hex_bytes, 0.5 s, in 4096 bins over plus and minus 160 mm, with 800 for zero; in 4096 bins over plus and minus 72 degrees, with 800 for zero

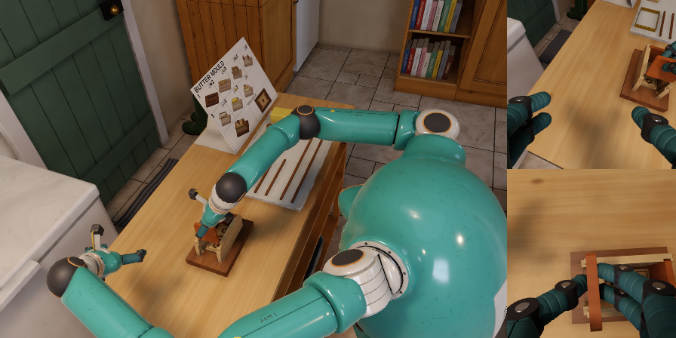R -205 884 696, -43 88 20, 41 -1 91, 4, tips 0 -10 144, 12 11 146, -12 11 146. L -379 797 564, 5 70 71, 100 0 -7, 81, tips 0 49 145, 12 -49 147, -12 -49 147. Base. Camera 1855, -5 69 72, 100 7 0

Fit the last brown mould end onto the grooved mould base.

7D07ED8927CB78E7FCFFF8008008008008008008008008008008008008008008005B2800800800800800800800800800800800800
